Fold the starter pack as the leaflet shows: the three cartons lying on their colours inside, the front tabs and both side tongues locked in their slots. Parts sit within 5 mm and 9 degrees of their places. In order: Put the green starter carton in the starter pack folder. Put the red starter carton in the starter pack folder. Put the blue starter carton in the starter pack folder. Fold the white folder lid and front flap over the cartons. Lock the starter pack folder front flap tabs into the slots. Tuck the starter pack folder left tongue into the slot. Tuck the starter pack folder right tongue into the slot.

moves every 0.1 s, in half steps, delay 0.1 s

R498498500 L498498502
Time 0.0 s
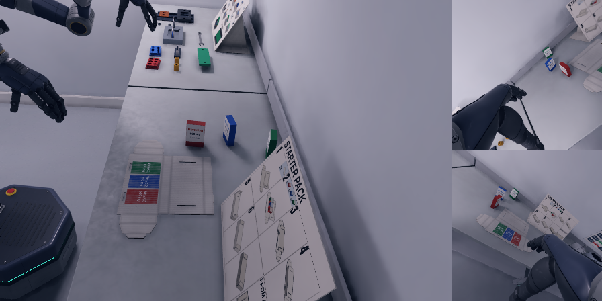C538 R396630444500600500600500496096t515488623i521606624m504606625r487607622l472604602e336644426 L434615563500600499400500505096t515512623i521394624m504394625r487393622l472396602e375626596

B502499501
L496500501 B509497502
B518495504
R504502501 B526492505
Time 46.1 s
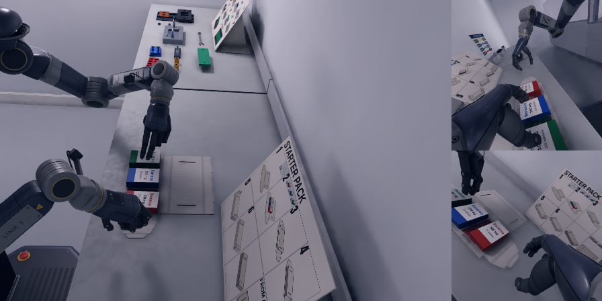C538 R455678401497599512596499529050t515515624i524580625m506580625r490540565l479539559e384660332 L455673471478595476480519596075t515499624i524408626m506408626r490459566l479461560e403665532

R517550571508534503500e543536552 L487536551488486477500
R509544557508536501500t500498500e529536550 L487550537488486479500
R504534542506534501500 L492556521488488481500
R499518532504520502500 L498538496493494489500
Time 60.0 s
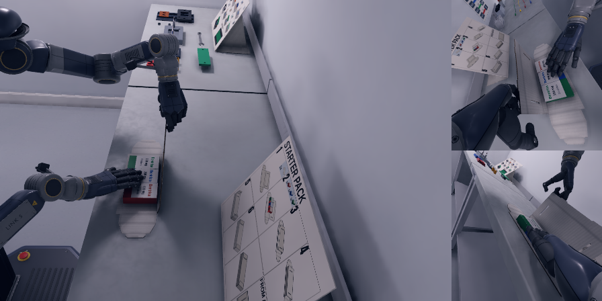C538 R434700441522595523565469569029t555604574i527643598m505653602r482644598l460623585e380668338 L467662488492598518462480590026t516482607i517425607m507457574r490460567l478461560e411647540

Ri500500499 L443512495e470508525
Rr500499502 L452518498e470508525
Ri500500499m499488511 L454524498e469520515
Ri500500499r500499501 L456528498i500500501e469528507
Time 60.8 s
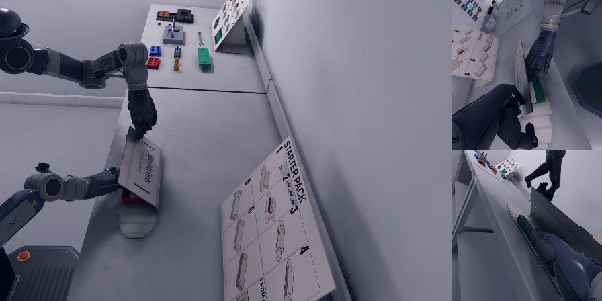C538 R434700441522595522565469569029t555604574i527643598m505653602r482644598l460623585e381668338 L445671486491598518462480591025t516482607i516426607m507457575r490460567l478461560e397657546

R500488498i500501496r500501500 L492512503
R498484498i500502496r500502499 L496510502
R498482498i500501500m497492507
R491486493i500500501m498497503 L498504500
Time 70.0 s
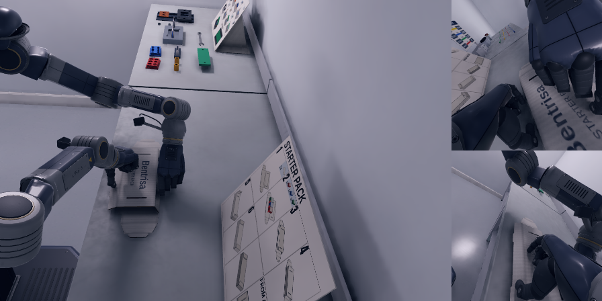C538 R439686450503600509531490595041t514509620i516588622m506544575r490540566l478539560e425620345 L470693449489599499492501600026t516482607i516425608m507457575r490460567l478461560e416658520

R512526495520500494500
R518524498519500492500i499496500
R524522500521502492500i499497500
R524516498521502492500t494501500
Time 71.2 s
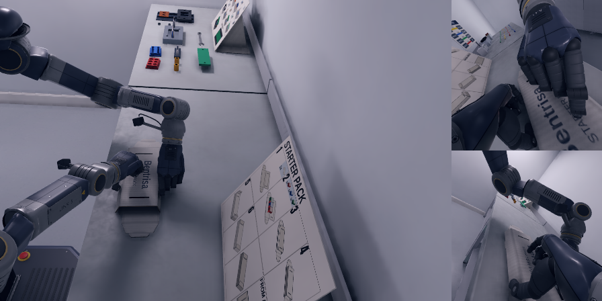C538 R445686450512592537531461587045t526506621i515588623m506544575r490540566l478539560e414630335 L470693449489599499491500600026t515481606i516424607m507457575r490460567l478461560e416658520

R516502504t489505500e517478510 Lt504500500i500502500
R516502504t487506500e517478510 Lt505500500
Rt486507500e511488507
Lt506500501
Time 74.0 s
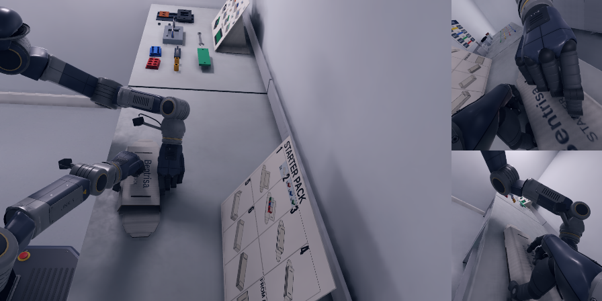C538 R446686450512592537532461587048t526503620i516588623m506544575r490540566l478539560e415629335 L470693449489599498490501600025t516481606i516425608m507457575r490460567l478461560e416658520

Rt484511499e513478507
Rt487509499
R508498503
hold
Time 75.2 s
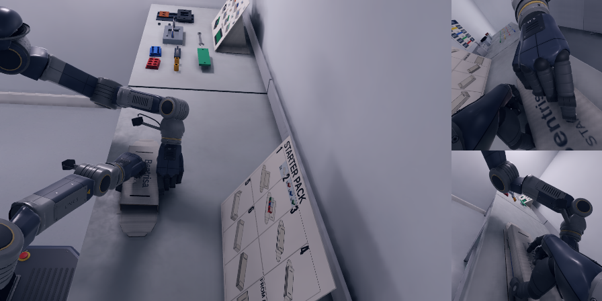C538 R447688450511593535532463587042t526509620i516588623m506544575r490540566l478539560e417626337 L470693449489599499491500600025t515481606i516425607m507457575r490460567l478461560e415659520

R508504503496498496500i499500500
R508504503 Lt507501501
Ri499500500 Li500499500
R508502501498498498500t487506500i500499500
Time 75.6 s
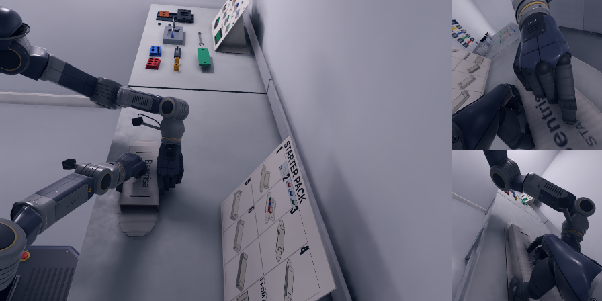C538 R447688451511593534532464588043t525508620i515589623m506544575r490540566l478539560e418627338 L470693449489599499491500600026t515482606i516425607m507457575r490460567l478461560e415659520

Re519464514
hold
Rt487505500
Lt507501500
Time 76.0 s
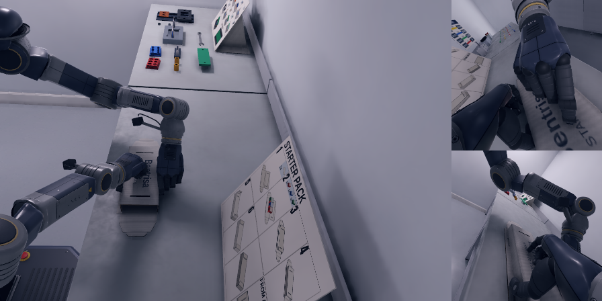C538 R447688450511593534532465588043t526509621i515590622m506544575r490540566l478539560e418625338 L470693449489599499491500600026t515482607i516425607m507457575r490460567l478461560e416659520

R506502503496498498500t487504499i500497500 Li500499501
R504504504494500499500 Lt508501501
R502504504492502499500t487503499
R502506504490502501500t488503499
R502508502490502501500t488504499i500497500 Lt508500500
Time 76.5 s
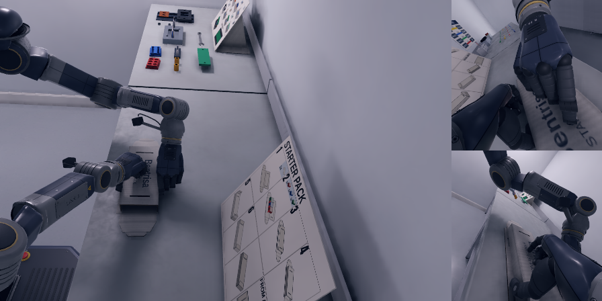C538 R447688451511594532533466588044t525508620i515589622m506544575r490540566l478539560e418628338 L470693449489599499491500600026t516482607i516425608m507457575r490460567l478461560e416659520

R502508502492504501500i500497501 L490502497i500499500
R502510502492504501500
R502510500490504501500t490506499
R502510500490504501500t492506499
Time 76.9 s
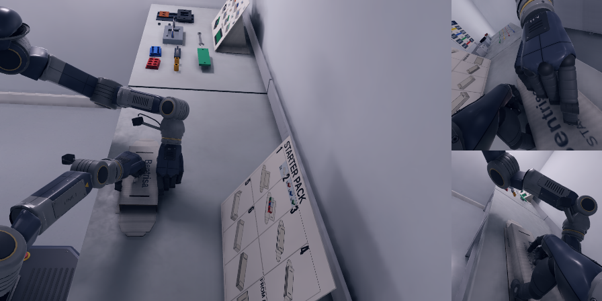C538 R446688451511595530537468587044t522507620i514589621m506544575r490540566l478539560e417633338 L470693449489599499492500600026t516482607i516425608m507457575r490460567l478461560e416659520

Rt492506499
Ri501496502
hold
Ri501495502
hold
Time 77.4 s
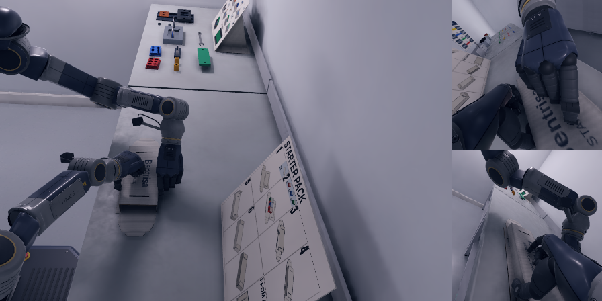C538 R446688451512595529538469587043t521508620i514589622m506544575r490540566l478539560e416635338 L470693449489599499492500600026t516482607i516425608m507457575r490460567l478461560e416659520

R502510500494502501500
R500508500 L492502497i500499499
R500506502492502501500i502495501
R500506502492502501500 Lt507499500
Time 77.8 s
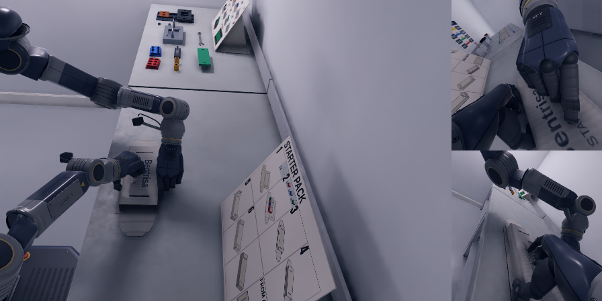C538 R446688451513595529540468586043t520509620i514590623m506544575r490540566l478539560e415636337 L470693449489599499492500600026t517482607i516424607m507457575r490460567l478461560e416659520

R498506502496504500500t496504499i502494500 L494502499
R500508500494502501500 Lt506499500i500501501
R500506500492498503500t496504499
R502506500490498503500t492505499 Lt504499500
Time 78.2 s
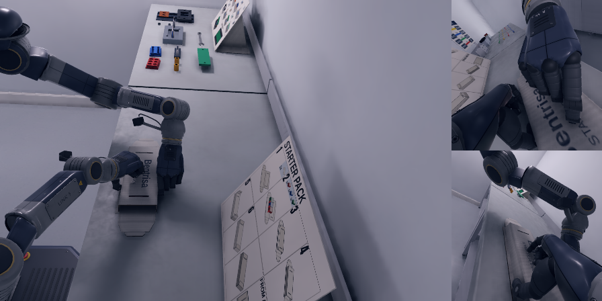C538 R445688451513595528542469586043t521509620i515590623m506544575r490540566l478539560e414640338 L470693449489599499492500600026t518482606i516424607m507457575r490460567l478461560e416658520

Ri502493500
hold
Lt503499500
Rt493503499i502492500
R502510500
R500512500492498503500 L496502496t503499500
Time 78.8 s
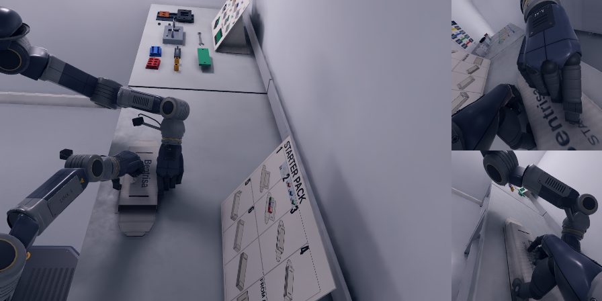C538 R445688451512596526542471586042t520509620i515590622m506544575r490540566l478539560e415638339 L470693449489599499492500600026t518482606i516425608m507457575r490460567l478461560e416658520

R494510499496500500500i502491501 L500502498t502499500
R486504497508506495500 L504502500
R478496498515508491500t496503500 L508496499
R478490498519508488500t496502500 L514486501t499500500
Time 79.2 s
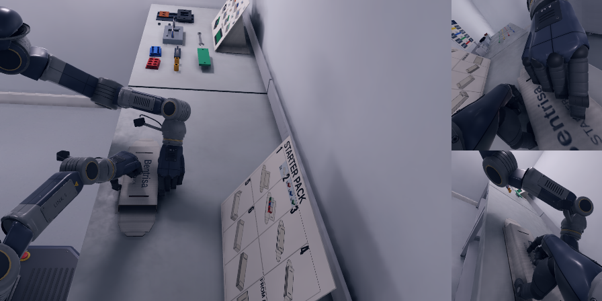C538 R444688451516594530544466583038t515511620i516585623m506544575r490540566l478539560e412643337 L471694449488599499492500600025t519481606i516425608m507457575r490460567l478461560e416658519

R482488500517506490500t499497501i499500500 L512486501t497500500
R490492501508502495500t500494502i499506500 L506492501
Rt500494502i498507500
Rt501496501 Lt499501500
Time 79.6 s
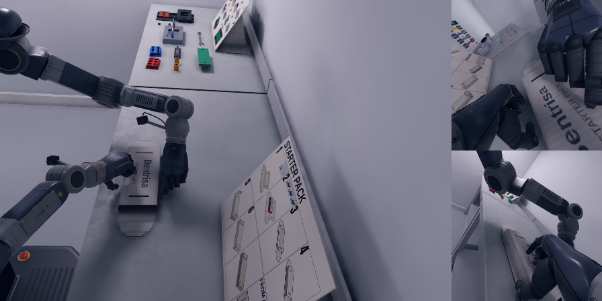C538 R441686451522590538545456578041t514508621i516585623m506544575r490540566l478539560e400654335 L473692449489599499492500600025t517481606i516425608m507457575r490460567l478461560e418656518

hold
hold
R492484501t500501498i500497494 L502484502t499504502i499496501
R490466499t500504493i500496492 L507468505500498500500t499506504i499494504
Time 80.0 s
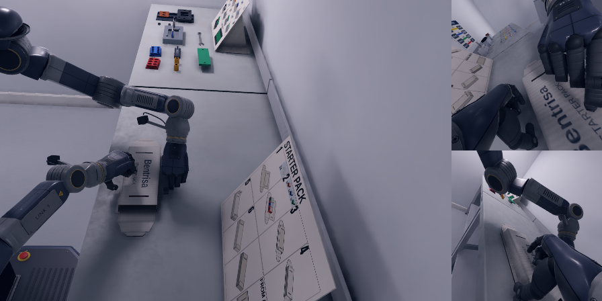C538 R441686451522590538545456578045t515505622i515588623m506544575r490540566l478539560e400654335 L473691449489599499492500600026t516482606i516425608m507457575r490460567l478461560e418656518

R497454490498504500500t500506491i500496492 L505462510502484500500t499505504e503484516
R506450481498508504500t500505492i500497494 L501466514502470498500
R510460475497514506500t501506500i501494499m500500499l500500499 L496470526502464498500t500501501
R509474471495522509500t500501498i500499498 L489474535502464498500
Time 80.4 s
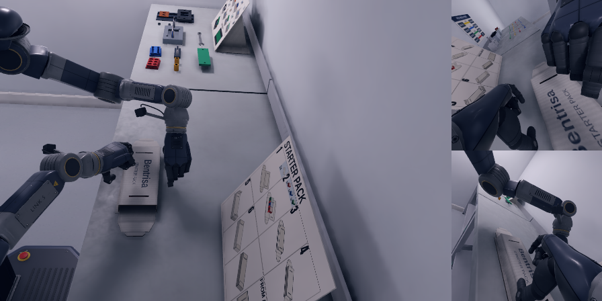C538 R442676448522591536549458576036t515512612i515582613m506544575r490540566l478539560e402649333 L475684451490599498476500597034t515487611i515419612m507457575r490460567l478461560e418654522

R511484467493524511500l501500500 L484478544502464498500
R514488460493524511500 L479482550502464500500
R518492454493524509500i500501500 L475482559502462500500
R518496452493526509500e493484487 L474484565502462498500
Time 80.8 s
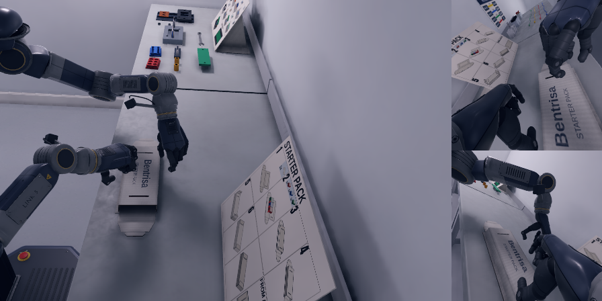C538 R445672440520594528565466568035t515512611i515581612m506544574r490540566l479539560e401648332 L471679462492600497450499587035t515488611i515419612m507457575r490460567l478461560e411658530

R518498452493526511500e497482490 L470490567502464498500e450516541
R520502452493524511500 L468496569504466500500
R522508452493524511500 L468502569504464500500
R521514450493524511500 L468504567502464498500
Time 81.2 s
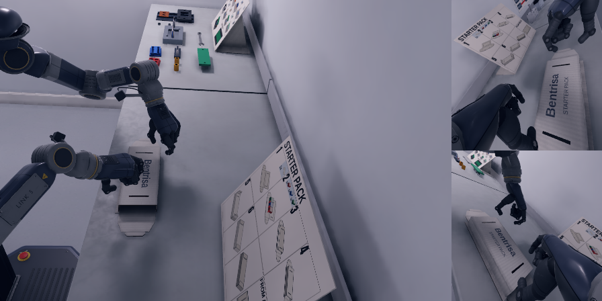C538 R450673428517597519580475555035t515512611i515581612m506544574r490540566l479539560e399645330 L465677477494600496427498569035t515488611i515419612m507457575r490460567l478461560e399662539

R519516450493524509500 L466504565502464498500
R520518452493524509500 L464506566504464500500
R518520454493524511500 L466510563504464500500
R518522456493524511500e502494500 L469512559502464500500
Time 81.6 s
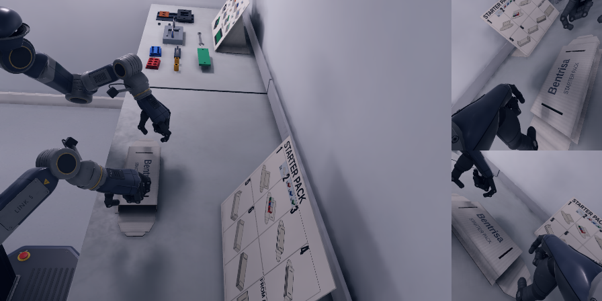C538 R454677417513599512590484540035t515512611i515581612m506544574r490540566l479539560e396645328 L458679492497600496411499545035t515488611i515419612m507457575r490460567l478461560e385669542

R516524460493524511500e506494501 L471514553502464500500
R513526463491524509500 L474516549504464500500e453522490
R511528469493524509500 L478520542504464498500e459522486
R510530475493524511500 L481526534504464498500
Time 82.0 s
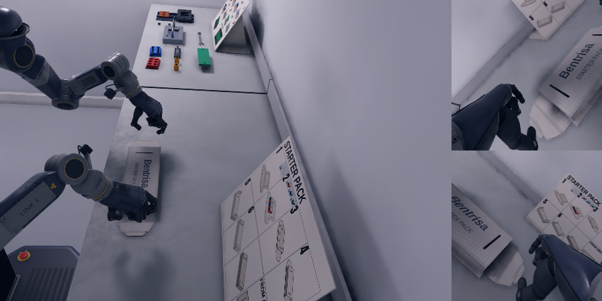C538 R458683408506600504597493523035t515512611i515581612m506544574r490540566l479539560e396644328 L452682503499600497402499518035t515488611i515419612m507457575r490460567l478461560e373675540

R506532483493520509500 L486530521504464500500
R503530490494514505500 L491528509502466500500
R502518496498508502500 L496516500502480500500
L498504500502494500500
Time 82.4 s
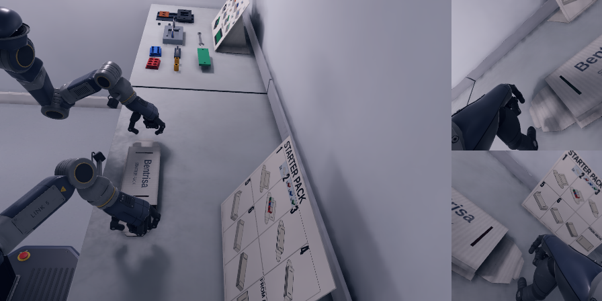C538 R459689405501600500600499510035t515512611i515581612m506544574r490540566l479539560e399647330 L450689507500600498400500492035t515488611i515419612m507457575r490460567l478461560e366681533

hold
hold
hold
hold
R494516499 L496514498
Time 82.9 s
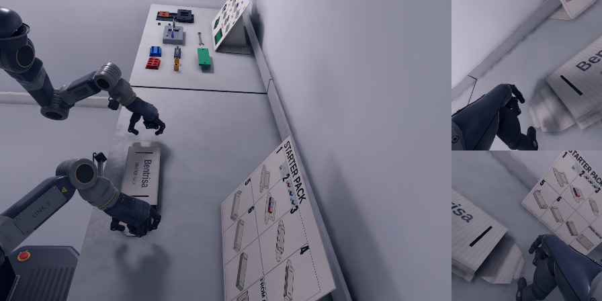C538 R460690405501600500600499509035t515512611i515581612m506544574r490540566l479539560e399648331 L450689507500600499400500492035t515488611i515419612m507457575r490460567l478461560e366682532

R492532499 L494528497
R494530499 L494528497
R498520500 L498522498
R498514500e498500500 L500518500
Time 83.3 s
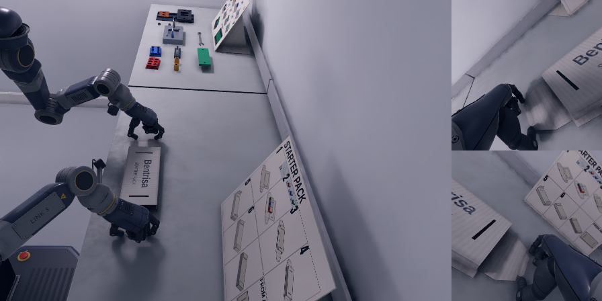C538 R459695405501600500600499509035t515512611i515581612m506544574r490540566l479539560e397650331 L449694506500600499400500492035t515488611i515419612m507457575r490460567l478461560e362684529

R498516500 L500512502
R500516500 L500512502
R500516500 L500512502
Ri500499501
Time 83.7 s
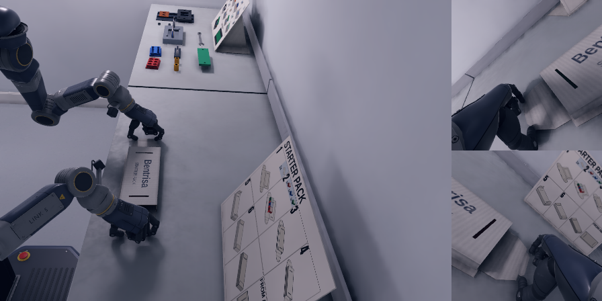C538 R458695405501600500600499509035t515513610i515582611m506544574r490540566l479539560e397650331 L449695506501600499400501492034t515487610i515418611m507457575r490460567l478461560e361684527

Rt501499502
Rt502504497i501494497 Lt501496497i501505497
Rt502512497i502487497 Lt502488497i502512497
Rt501504500i501496500l500500499 Lt500497500i500504500m500500499r500500499l501500499
Rt501504500i501497499m500500497r500501498l500500498 Lt500497500i500503499m500500497r500500497l501500498
Rt501505499i501497498r500500497l500500497 Li500502499l501500497
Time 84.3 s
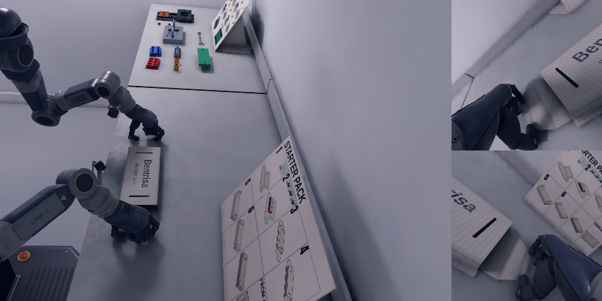C538 R459696405501600500600499509028t515517607i516576608m506544574r490540566l479539560e397650331 L450695507501600499400501492029t516484608i516423609m507457574r490460566l478461560e361685527

Rt501507498i501494497m500500497r500500497 Lm500500497r500500497
Rt501509498i501492498m500500497r500500497l501501497 Lm500500497r500500497l500500498
hold
R498504500t501509498i501490498m500500497r500500497l501501498
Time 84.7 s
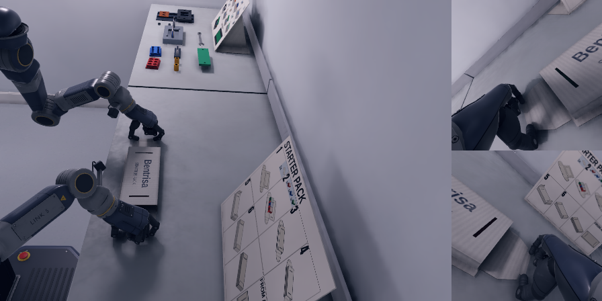C538 R459696405501600500600499509028t516517607i516577607m506544570r490540562l479539556e396650331 L449696507501600499400501492029t516484607i516423608m507457571r490460563l479461557e361685527

R498500500m500500497l500500498 L500498502m500500499r500499499l500499499
R498492500r500501497l500500498 L500492502
R498484500m501500497l500500498 L500484500t501494498i501505499
R498478502 L498478498t500494498m500500499r500499499l500500499e514490519
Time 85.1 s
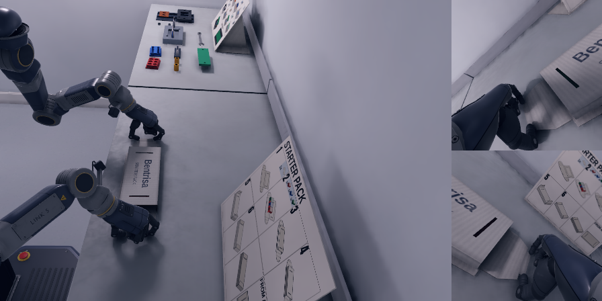C538 R459696405501600500600499509027t516518607i516577608m506544566r490540559l479540554e397650331 L450695507500600499400500492028t516483608i516423608m507457569r490459561l479460555e361684528

R496474504m500501497r499501498l500501498 L498474496t500494498i501506498m500499498e518488522
R495470511 L497472490t500493498i501507498r500499498l500500498e524488520
R496468516 L499472486i501508497m500499498r500499498
R496468522r500502499l500501499 L500472480t501492498i501509497m500500498r500499498l500499498
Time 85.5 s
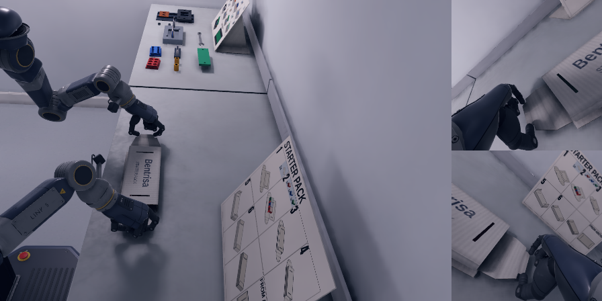C538 R458690405501600500600499509027t517519607i516576608m506545563r490541557l478541551e399648331 L450690506500600500400500491028t515483607i516423608m507456567r490458560l478460554e365682532

R494468527 L500470474
R494472523t500507498i501494498 L500470478t502493498i501506498m500500498r499500498l500499498
R495482513t500504500i500497500 L499482488t501495499i500504500m500499498r499500498
R496496502t500497502i499502503m500499511r500497510l501497509e506490499 L498496498t500502501i499499502m500501509r500502508l501502507
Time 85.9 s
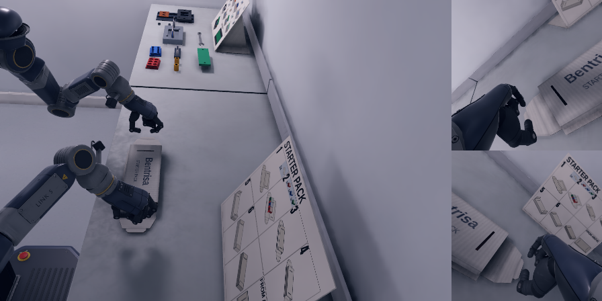C538 R458684410501600500600499509015t517526605i518567605m506545563r490543556l478542551e405646334 L450683502500600499400500492016t516475605i517432605m507456565r490457558l478459552e373679535

R497512488t501497501i500500501r500497509l501497508e487498491 L495510513i500499502
R500524476t500496501i499503501m500500506r500499505l500499504 L494524525t500503502i499497502m500500506r500501505l500501504
R502528476m500500503r500500502l500500502 L496528524m499500503r500500502l500500502
R502526482r500500502l500500502 L499526516r500500501
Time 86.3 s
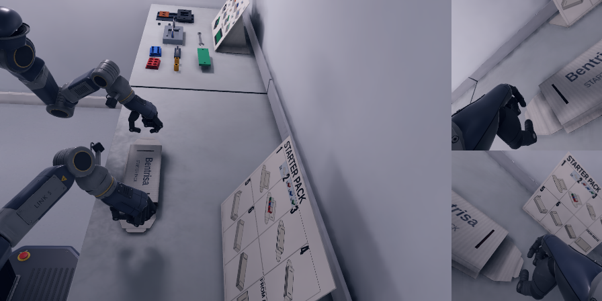C538 R458686408501600500600499509015t517525606i517567607m506544573r490540564l479539558e402646332 L450685504500600499400500492016t517476606i517432607m507457573r490460565l479461558e369680533

R503520488r500500502l500500502 L501518510m500500502
R501512492r500500501 L499512506
R500506496
Rl501500500
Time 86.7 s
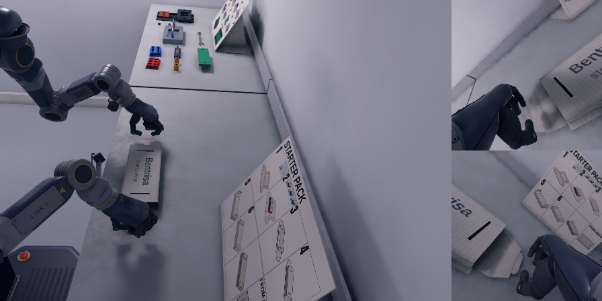C538 R459690405500600500600500509017t517524606i517569607m506543574r490540566l478539559e398648331 L450690506500600499400500492017t517475607i517430608m506456574r490460566l479461559e365682531

hold
hold
Rt499492501i499509500 Lt499508500i499492499
Rt498485509i499512507 Lt497514508i498486508
Lt498513507
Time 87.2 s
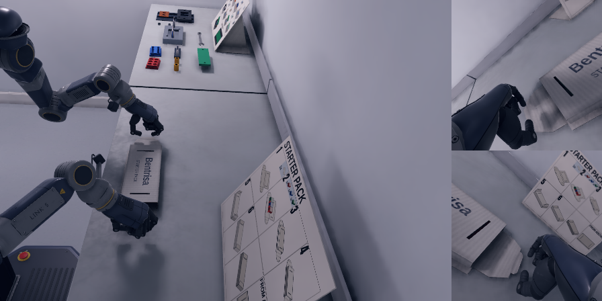C538 R459691405501600500600499509020t517523607i517571607m506543574r490540566l479539559e398648331 L450690507500600499400500492019t517477607i517429608m506456575r490460566l479461559e365682531

Ri499507507 Lt499508506i499492507
Ri499504503 Lt499504503i500498502
hold
R498492500 L498494502t500501501
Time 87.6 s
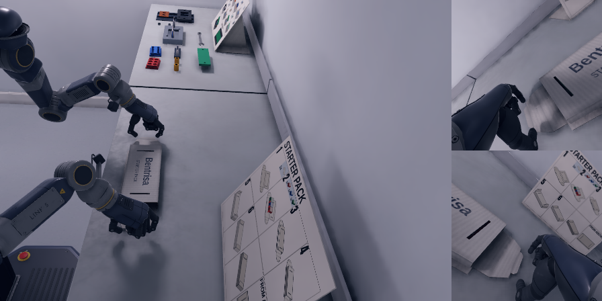C538 R459691405501600500600499509039t515509615i515583616m506543574r490540566l479539559e398648331 L450690507500600499400500492039t515490615i515416616m506456575r490460566l479461559e365682531

R496482500 L496482502t501500500
R496470500 L496470500
R498462502 L498462498e529480527
R498468502 L498468498e524482526
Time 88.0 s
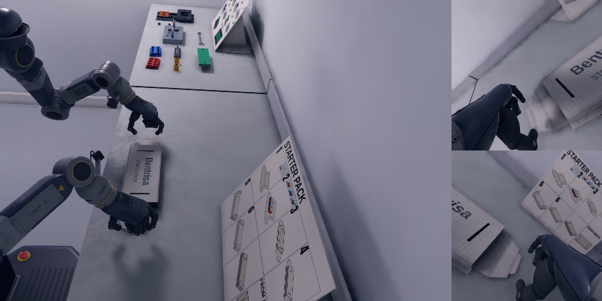C538 R458687405501600500600499509040t515509615i515584616m506543574r490540566l479539559e399647331 L450686507500600499400500492040t515491616i515416616m506456575r490460566l479461559e367681533

R498486500 L498484498
hold
hold
hold
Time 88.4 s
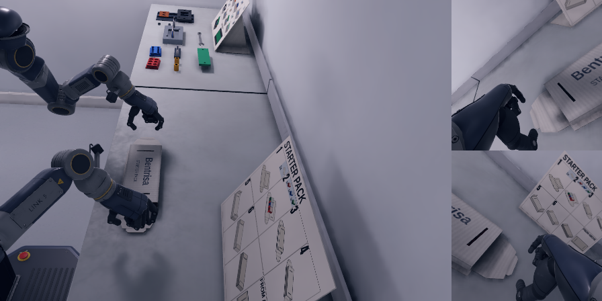C538 R458683405501600500600499509040t515509615i515584616m506543574r490540566l479539559e400645330 L450682506500600499400500492040t515491616i515416616m506456575r490460566l479461559e371679536

R498496500504484496500t501509491i501491491e483492490 L498496502498516496500t501492491i501508491
R498494500505470493500t502513491i502488492 L498494502495530492500t502488491i502512491
R498494496507464493500i502489494 L496494502493534491500t501489492i501511493
R498494496507464493500t501508498i501492499 L498494502493536491500t501492497i501508498
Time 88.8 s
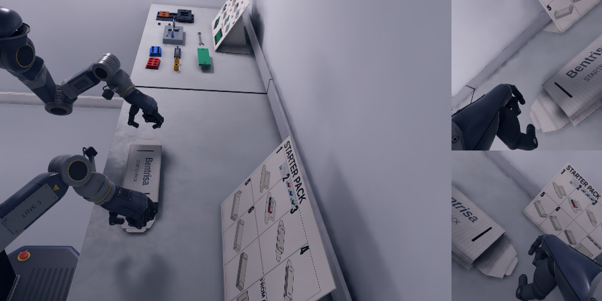C538 R458682405503600503597496524025t516519608i516574608m506543574r490540566l479539559e396644328 L450681506503600497400504507026t516482608i516425608m506456575r490460566l479461559e368679536

R500494496507464493500t501509500i501488500 L500494502493536493500t501490499i502512500
R500496498507464493500i501492500 L500496502495536492500
R500496498507464493500t501506500i501494500e472482484 L500496502495534492500i501505500
R498494496507464493500i500499499 L498496504493534493500t500495500i500503500
